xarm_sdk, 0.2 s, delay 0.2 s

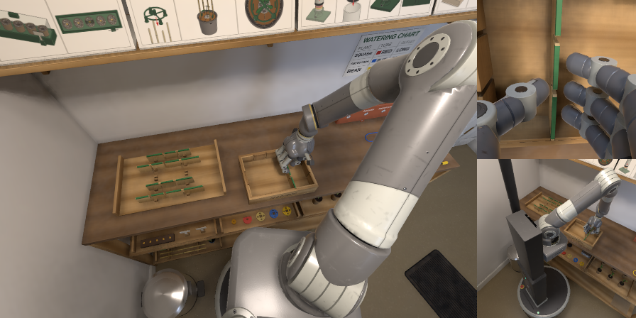R 503 -14 88, -6 10 -99, -29 95 11, 14, tips 0 -20 176, 30 18 178, 0 18 178, -30 17 178. Base. Head 5 58. Camera 9 163 885, 53 5 -85, 9 -100 0
arm.set_servo_cartesian([503.3, -14.0, 88.3, 173.5, -1.4, -163.0])
arm.set_gripper_position(77)
arm.move_thumb(0.0, -19.5, 175.7)
arm.move_index(30.3, 17.7, 178.3)
arm.move_middle(0.0, 17.6, 178.0)
arm.move_ring(-30.3, 17.2, 178.0)
base.move(0.0, 0.0, 0.0)
head.move(5.0, 58.0)

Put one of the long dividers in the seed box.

arm.set_servo_cartesian([496.8, 8.7, 102.6, 173.5, -1.4, -166.0])
arm.set_gripper_position(79)
arm.move_thumb(0.0, -19.2, 175.6)
arm.move_index(30.3, 18.0, 178.2)
arm.move_middle(0.0, 17.2, 177.9)
arm.move_ring(-30.3, 17.3, 177.9)
base.move(-0.1, 0.0, 0.0)
head.move(5.2, 58.0)
